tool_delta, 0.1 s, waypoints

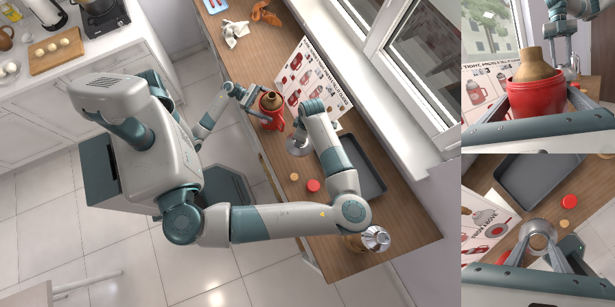R 161 970 380, 0 100 0, -49 0 -87, 52. L 70 1007 562, 87 0 -49, -49 0 -87, 118. Base. Camera 1174, -14 94 32, 99 15 0

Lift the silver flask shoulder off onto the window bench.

R509502569500500501490 L500500500501501500490 B500501500
